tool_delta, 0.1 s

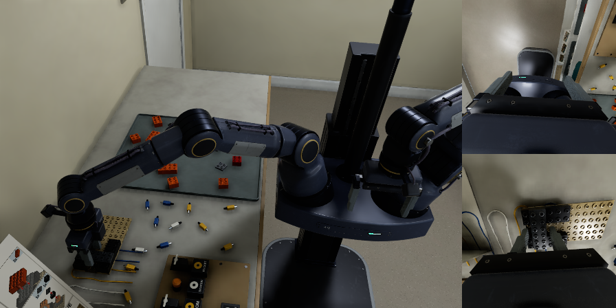R -333 863 614, 0 100 0, 11 0 99, 44. L 360 642 597, 0 100 0, -99 0 12, 110. Base. Camera 906, 2 64 77, 100 -4 0

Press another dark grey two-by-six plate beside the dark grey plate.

R499508476 L500500500500500500500 B500500500
